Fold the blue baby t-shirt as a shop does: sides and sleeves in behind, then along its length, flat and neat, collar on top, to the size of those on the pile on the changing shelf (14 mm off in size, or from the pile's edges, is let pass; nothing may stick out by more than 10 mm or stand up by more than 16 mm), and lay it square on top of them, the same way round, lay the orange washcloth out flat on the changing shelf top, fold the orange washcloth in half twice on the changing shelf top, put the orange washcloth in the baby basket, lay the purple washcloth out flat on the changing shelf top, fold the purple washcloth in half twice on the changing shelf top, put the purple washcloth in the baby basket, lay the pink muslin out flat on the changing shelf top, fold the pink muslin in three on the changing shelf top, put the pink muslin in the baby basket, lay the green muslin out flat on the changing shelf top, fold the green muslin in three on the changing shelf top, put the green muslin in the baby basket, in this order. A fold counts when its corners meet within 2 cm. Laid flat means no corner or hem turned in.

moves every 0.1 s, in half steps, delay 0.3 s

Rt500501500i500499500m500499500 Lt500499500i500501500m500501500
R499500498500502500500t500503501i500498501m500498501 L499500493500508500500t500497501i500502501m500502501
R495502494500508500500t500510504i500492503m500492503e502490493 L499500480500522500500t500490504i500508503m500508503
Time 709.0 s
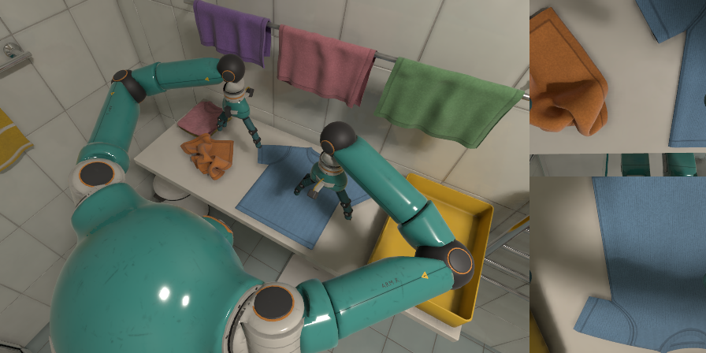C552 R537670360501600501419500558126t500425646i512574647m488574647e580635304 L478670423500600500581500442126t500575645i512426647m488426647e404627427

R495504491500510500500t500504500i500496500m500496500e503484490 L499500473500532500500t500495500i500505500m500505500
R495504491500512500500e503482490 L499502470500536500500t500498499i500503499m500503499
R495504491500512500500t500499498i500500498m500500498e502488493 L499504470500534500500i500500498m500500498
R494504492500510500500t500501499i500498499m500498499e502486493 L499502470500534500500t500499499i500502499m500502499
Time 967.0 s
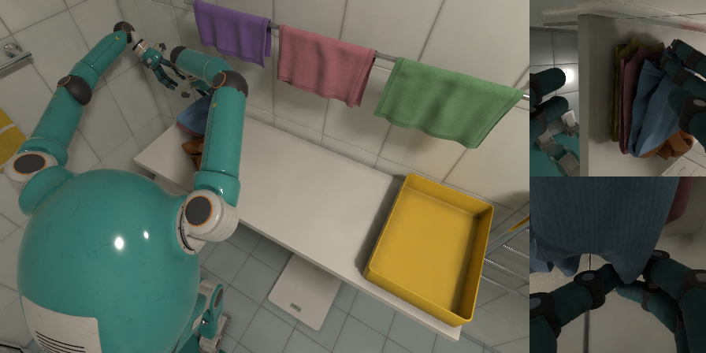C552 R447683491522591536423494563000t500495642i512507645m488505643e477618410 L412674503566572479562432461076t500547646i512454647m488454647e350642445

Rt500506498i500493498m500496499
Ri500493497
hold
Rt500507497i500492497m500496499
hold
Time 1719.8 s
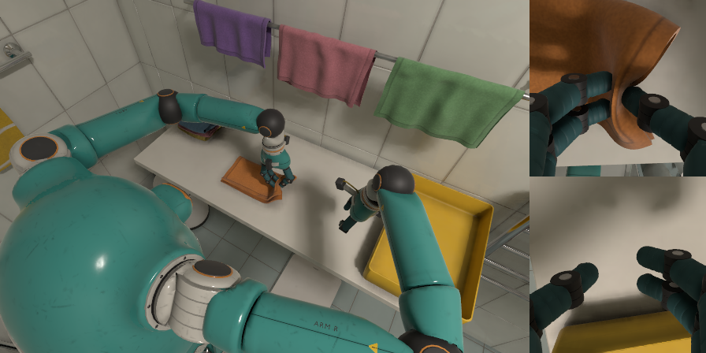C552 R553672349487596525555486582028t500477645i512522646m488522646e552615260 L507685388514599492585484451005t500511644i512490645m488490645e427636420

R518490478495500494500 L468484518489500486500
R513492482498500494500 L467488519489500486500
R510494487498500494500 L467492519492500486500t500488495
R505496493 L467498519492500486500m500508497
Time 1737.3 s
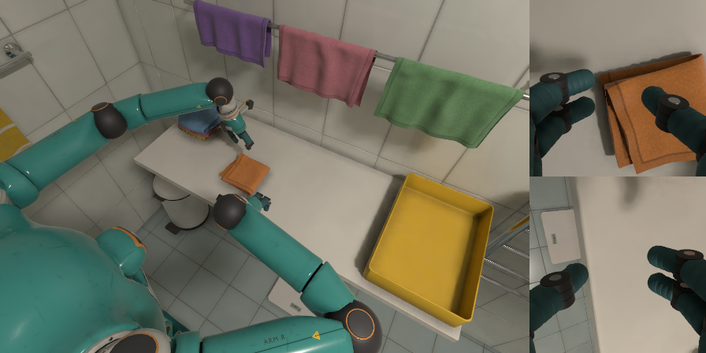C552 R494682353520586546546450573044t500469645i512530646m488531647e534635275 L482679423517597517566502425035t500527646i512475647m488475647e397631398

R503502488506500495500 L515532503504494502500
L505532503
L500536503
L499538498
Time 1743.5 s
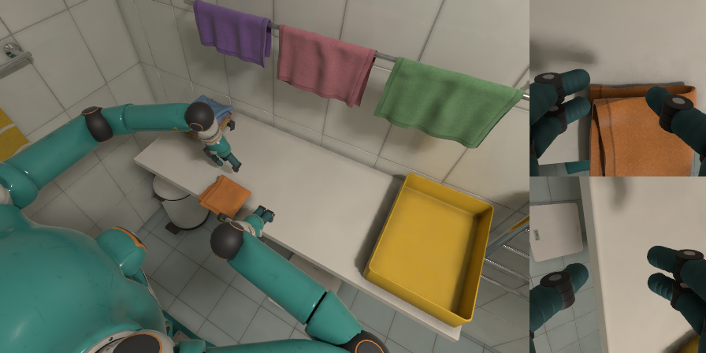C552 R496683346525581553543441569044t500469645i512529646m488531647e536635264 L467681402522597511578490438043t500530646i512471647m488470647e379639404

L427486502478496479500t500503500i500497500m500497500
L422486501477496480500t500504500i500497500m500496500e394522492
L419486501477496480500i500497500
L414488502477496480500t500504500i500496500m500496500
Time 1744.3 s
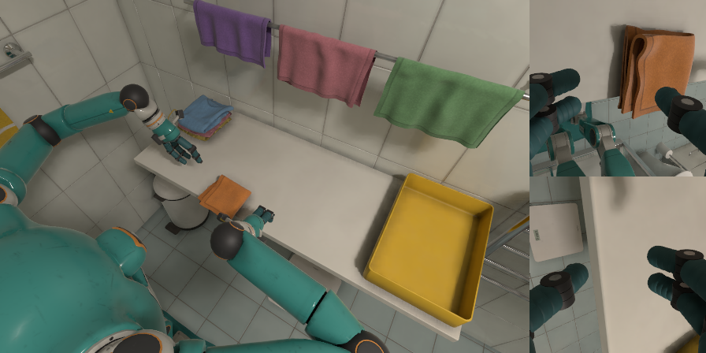C552 R496683346525581553543441569044t500469645i512529646m488531647e536635264 L436674402550585482572448453058t500538646i512463647m488463647e333645401

hold
R496500501t500497500i500504500m500503499
R473504508504502499500
R451510519508504497500t500496500i500504500m500503500
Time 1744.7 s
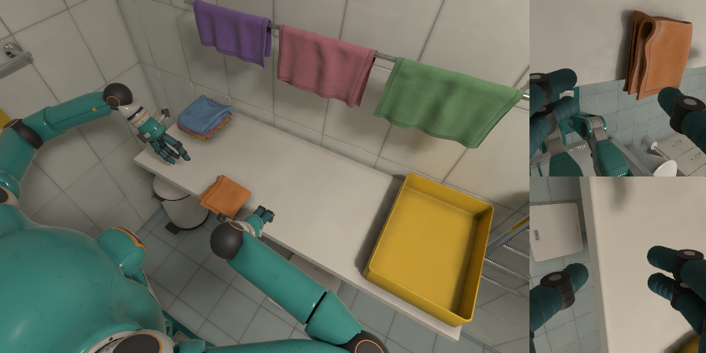C552 R496683346525581553543441569044t500469645i512529646m488531647e536635264 L432673402553582480570444456060t500539646i512462647m488462647e330645400

R440514525509504495500t500495500i500505500m500504500
R442514526509504495500m500504500
R444514526510504497500t500494500i500506500m500506500
R444514526510504497500t500496500i500504500m500504500
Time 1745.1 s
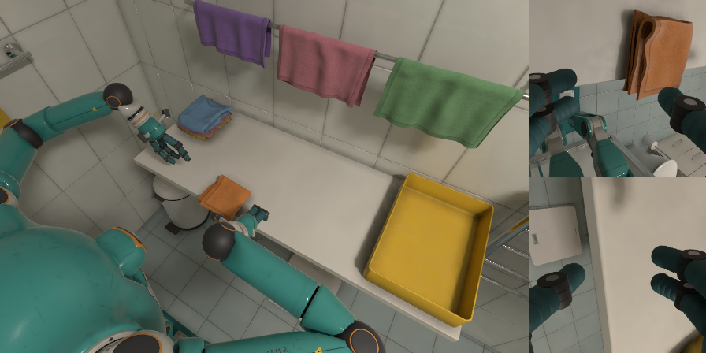C552 R489684349527578556543438566051t500466645i512533646m488533647e533642275 L432673402553582480570444456060t500539646i512462647m488462647e330645400

R446514528509502495500t500494500i500506500m500506500
R444516532509502495500e460512575
R443516538e459486584
R441516542e455472585
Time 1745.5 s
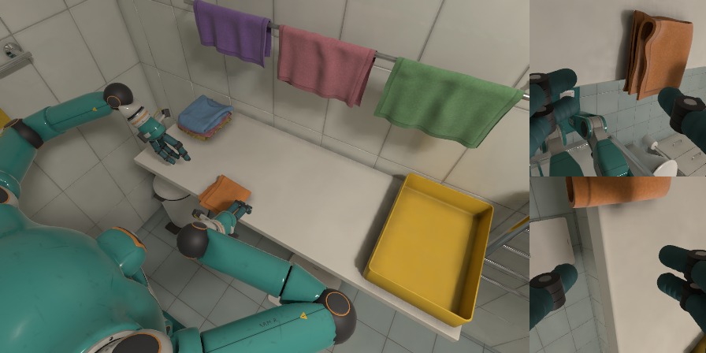C552 R477687355531573561543432560062t500460645i512539646m488539647e525651290 L432673402553583480570444456060t500539646i512462647m488462647e330645400

R440516543e451466583
R441516542e449464574
R455518533e456470558
R469518525e468474541
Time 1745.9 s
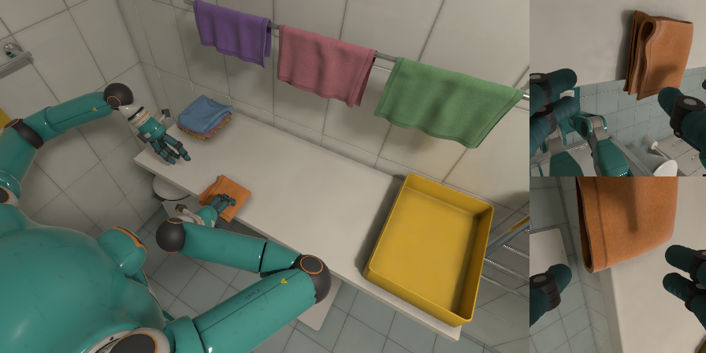C552 R465690364533570563542429557069t500456645i512542646m488542646e516646308 L432673402553583480570444456060t500539646i512462647m488462647e330645400

R487524516e482484522
R500522513e493488508
R508520514e500488503
R510516515e501488502
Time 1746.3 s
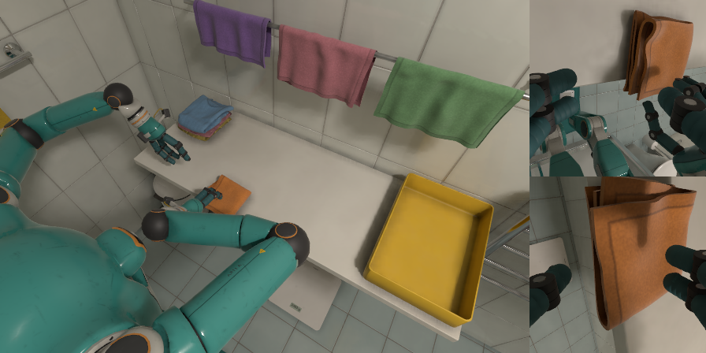C552 R457694371533570563542429557069t500456645i512543646m488543646e508641317 L432673402553583480570444456060t500539646i512462647m488462647e330646400

R510510515e503492500
R511502517
R510502515
R510500515
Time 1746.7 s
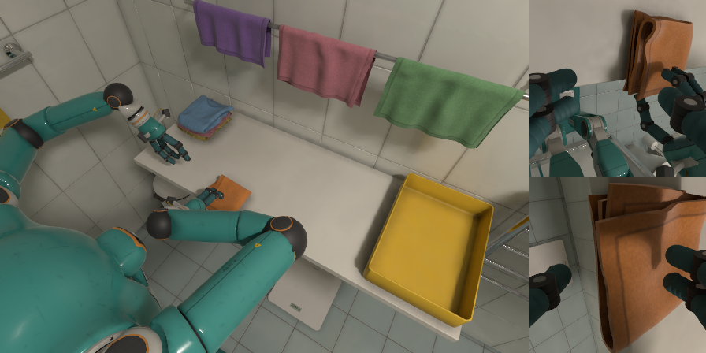C552 R458698374533570563542429557069t500456645i512543646m488543646e508639318 L432673402553582480570444456060t500539646i512462647m488462647e330646400

R511500517
R511498517
hold
R502500503
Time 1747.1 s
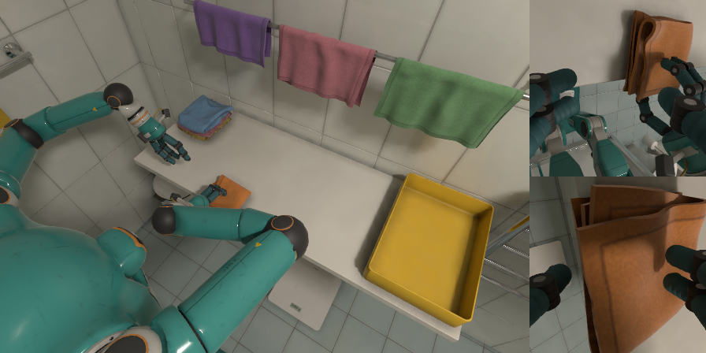C552 R461699377533570563542429557069t500456645i512543646m488543646e509638317 L432673402553582480570444456060t500539646i512462647m488462647e330646400

hold
hold
R500490500
R500480500
R501476502
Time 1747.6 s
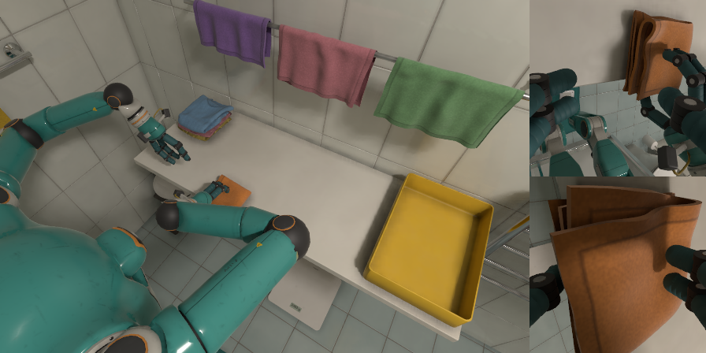C552 R462698379533571563542430557069t500456645i512543646m488543646e510638317 L432673402553582480570444456060t500539646i512462647m488462647e330646400

R501480502
R501480502
R501480504
R501480504
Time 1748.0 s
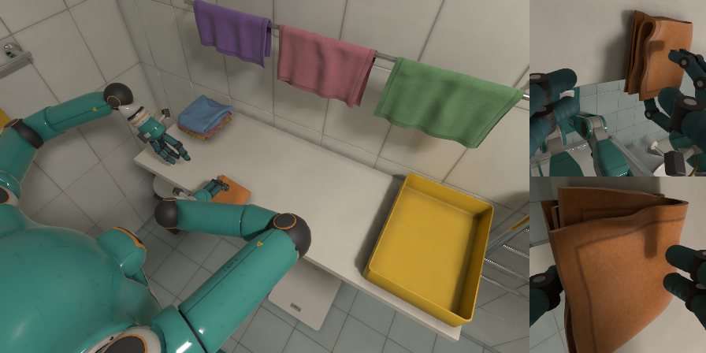C552 R462695379533570563542429557069t500456645i512543646m488543646e510635317 L432673402553582480570444456060t500539646i512462647m488462647e330646400

R502482503t500501500i500499500m500499500
R504484505
R505484506
R503484508t500504500i500496500m500497500
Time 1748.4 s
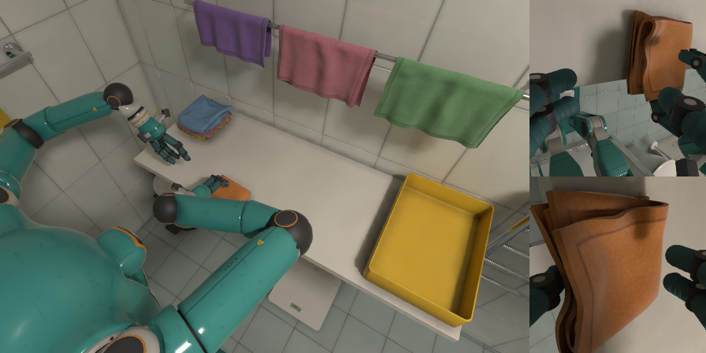C552 R462691380533571563542430557069t500456645i512543646m488543646e510633317 L432673402553582480570444456060t500539646i512462647m488462647e330646400

R502486506t500501500i500499500m500499500
R502492503
R501498502
hold
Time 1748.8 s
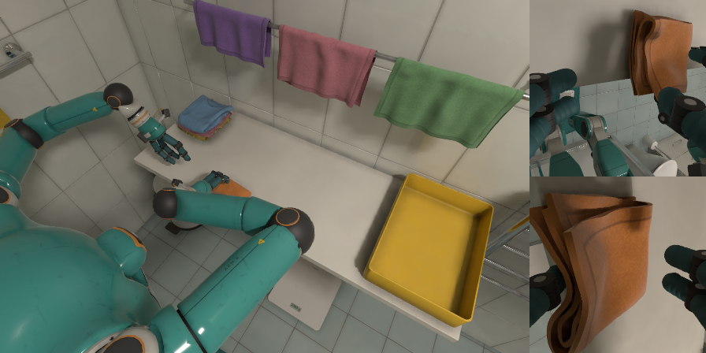C552 R463687381533571563542430557065t500458645i512540646m488541646e511630317 L432673402553582480570444456060t500539646i512462647m488462647e330646400

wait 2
R499502498t500501500i500499500m500499500
R496506495t500505500i500496500m500496500
R495508494t500503500m500497500
R496506495t500508500i500491500m500491500
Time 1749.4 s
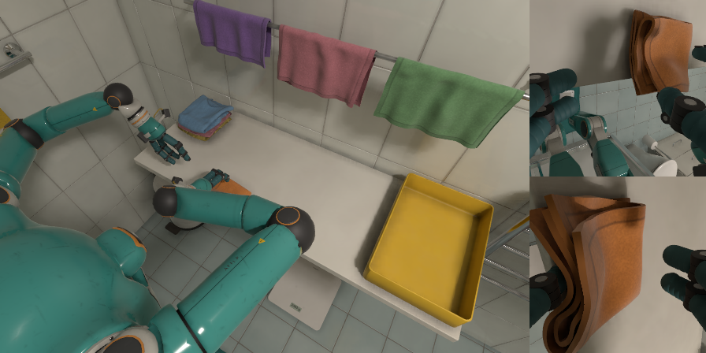C552 R463686381533571563542430557066t500458645i512541646m488541646e511630317 L432673402553582480570444456060t500539646i512462647m488462647e330646400

R496506495t500505500i500495500m500495500
R498506494t500508500i500492500m500492500
R498506494t500505500i500495500
R496506495t500508500i500492500m500492500
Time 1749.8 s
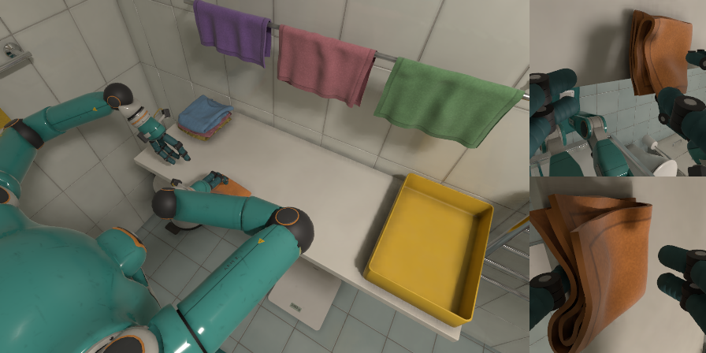C552 R462688380533571563542430557057t500462646i512536646m488537647e511630317 L432673402553582480570444456060t500539646i512462647m488462647e330646400

R496506495t500503500i500498500m500498500
R496506495t500508498i500495499m500494499
R496506495t500505500i500496500m500495500
R496506495t500508500i500492500m500491500
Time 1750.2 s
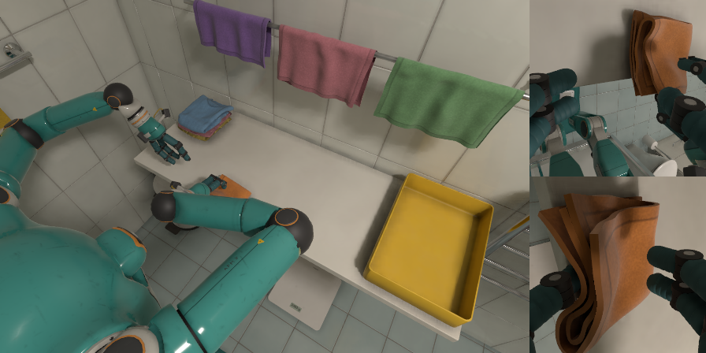C552 R462689379533570563542429557039t500471646i512527646m488527647e510632318 L432673402553582480570444456060t500539646i512462647m488462647e330646400

R496506495t500509501i500489501m500490501
R496506495t500504499i500498500m500497499
Rt500502500i500498500m500497500
Rt500503499i500498499m500497499
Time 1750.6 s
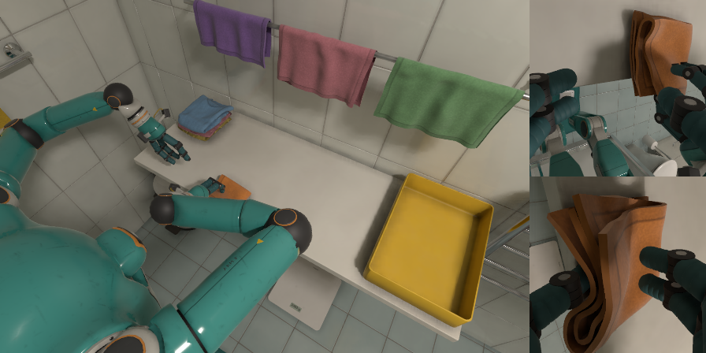C552 R461690378533571563542430557025t500479645i512521646m488521647e510633318 L432673402553582480570444456060t500539646i512462647m488462647e330646400

Rt500509497i500492498m500492498
Rt500515494i500488496m500488496
Rt500515494i500488496m500488496
Ri500489496m500489496
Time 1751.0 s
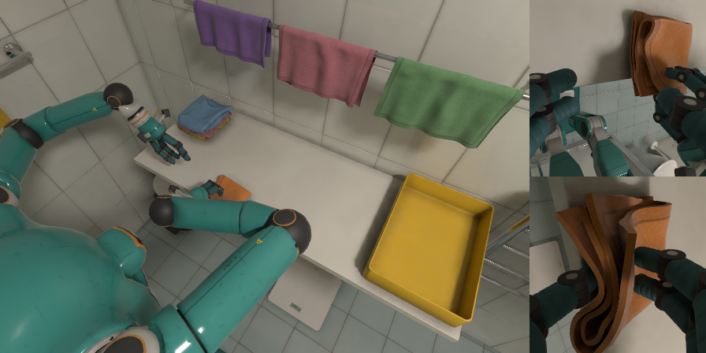C552 R460691378533571563542430557016t500483645i512517646m488516646e510633318 L432673402553582480570444456060t500539646i512462647m488462647e330646400

Rt500512495
Rt500512495
hold
Rm500489496
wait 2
R504488505
R507476512
R508468514
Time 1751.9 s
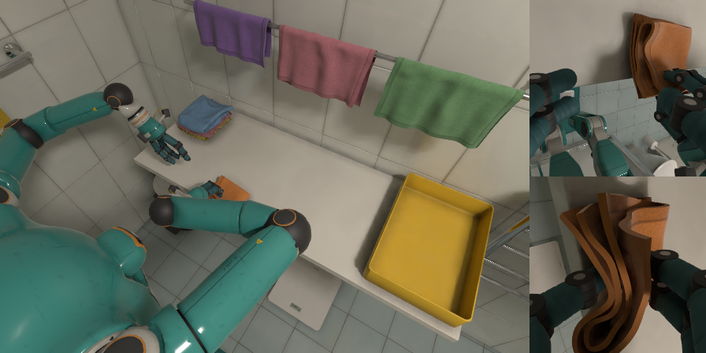C552 R460691378533571563542430557007t500488644i512513645m488513646e510633318 L432673402553582480570444456060t500539646i512462647m488462647e330646400

R508468514t500513495
R510466515
R510466515i500489496
R512464516t500513494m500488495
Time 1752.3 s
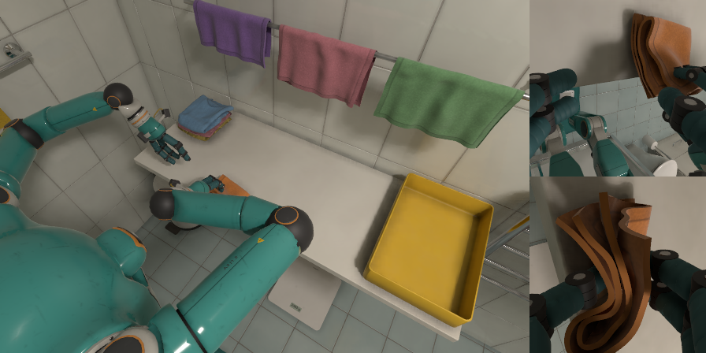C552 R462685380533571563542430557007t500488644i512513645m488513646e511629317 L432673402553582480570444456060t500539646i512462647m488462647e330646400

R514466514499500498500
R514464514
R514464514
R517462512500498500500
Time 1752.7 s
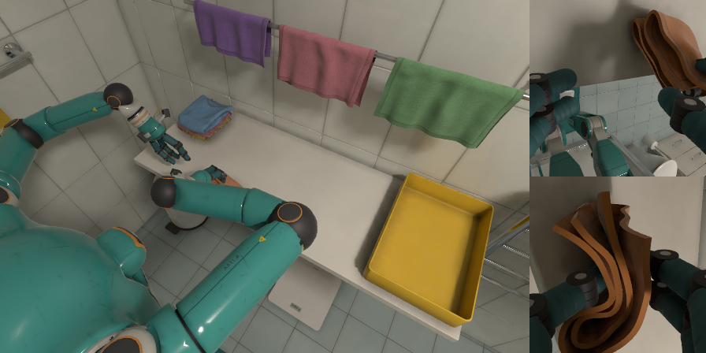C552 R465678384533571562542430557007t500489644i512513646m488513646e512624317 L432673402553582480570444456060t500539646i512462647m488462647e330646400

R519462511
R520460512
R518462513500500497500
R511476507
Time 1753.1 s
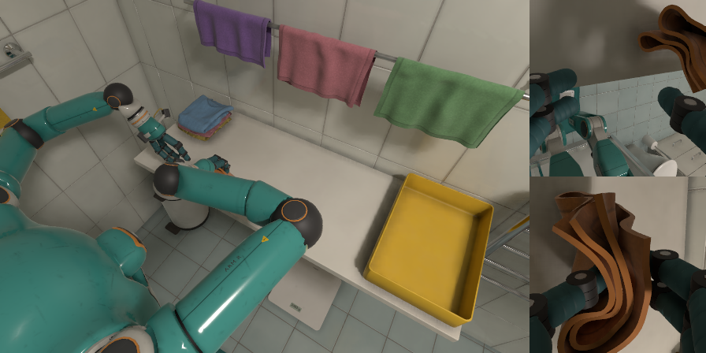C552 R468670386533571562541430558007t500489644i512513646m488513646e514618315 L432673402553582480570444456060t500539646i512462647m488462647e330646400

R504492502
hold
hold
hold
